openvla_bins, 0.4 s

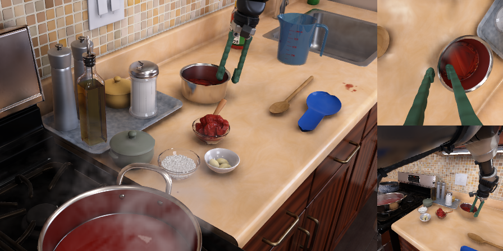R 112 -142 1351, -24 84 49, -96 -13 -24, 29. Camera 1559, 5 -85 -53

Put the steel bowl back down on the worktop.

137 105 113 128 128 128 76
